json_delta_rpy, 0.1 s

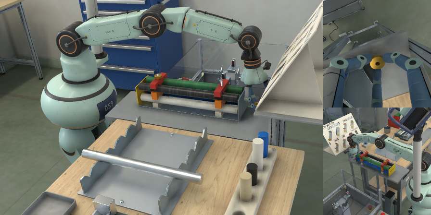R 725 46 935, 11 -4 -99, 63 -77 10, 25, tips 0 -19 145, 18 10 146, -18 10 146. Base. Camera 1012 -1211 1687, -41 76 -50, 90 42 -11

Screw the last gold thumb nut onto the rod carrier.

{"arm": {"position": {"x": -0.8, "y": 0.2, "z": 8.5}, "rotation": {"roll": 0.0, "pitch": -0.2, "yaw": 0.0}, "grip": 0.07}}
